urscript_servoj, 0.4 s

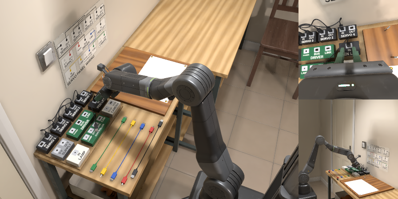R joints 11 31 76 15 37 -18, 677 -155 76, 60 3 -80, -3 -100 -6, 24. Torso joints 251. Base. Camera 99 615 1045, 27 -63 -72, -91 -40 1
servoj([0.2002, 0.5428, 1.3314, 0.2551, 0.6471, -0.3082])
rq_move(200)
set_torso([0.251])
set_base([0.000, 0.000, 0.0000])

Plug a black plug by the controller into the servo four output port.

servoj([0.2191, 0.5051, 1.2192, 0.2830, 0.9931, -0.1021])
